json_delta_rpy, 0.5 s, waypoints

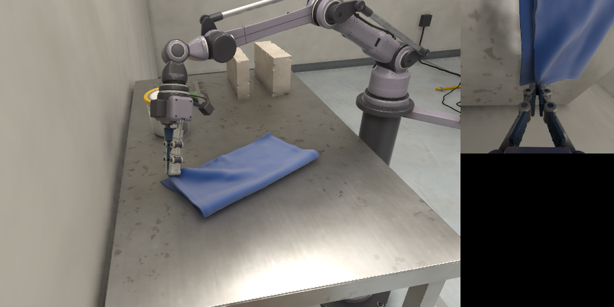R 676 -268 47, 44 23 -87, 19 92 35, 4. Camera 1103 192 460, -69 -50 -53, -57 82 -3

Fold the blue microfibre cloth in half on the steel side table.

{"arm": {"position": {"x": -4.7, "y": -9.2, "z": -16.1}, "rotation": {"roll": 2.1, "pitch": 0.1, "yaw": -3.1}, "grip": 0.06}}
